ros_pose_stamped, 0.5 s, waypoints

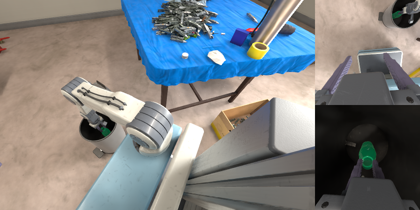R 730 -202 244, 0 0 -100, 0 -100 0, 24. L 569 126 798, 0 0 -100, 0 -100 0, 80. Camera 193 -62 1134, 26 -49 -84, -89 -46 0
right_pose: {position: {x: 0.7296, y: -0.2020, z: 0.2436}, orientation: {x: -1.000, y: 0.000, z: 0.002, w: 0.001}}
right_gripper: {position: 0.0241}
left_pose: {position: {x: 0.5687, y: 0.1255, z: 0.7978}, orientation: {x: 1.000, y: 0.000, z: 0.000, w: 0.000}}
left_gripper: {position: 0.0800}

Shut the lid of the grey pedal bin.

right_pose: {position: {x: 0.7296, y: -0.2021, z: 0.2290}, orientation: {x: -1.000, y: 0.000, z: 0.002, w: 0.001}}
right_gripper: {position: 0.0600}
left_pose: {position: {x: 0.5687, y: 0.1255, z: 0.7976}, orientation: {x: 1.000, y: 0.000, z: 0.000, w: 0.000}}
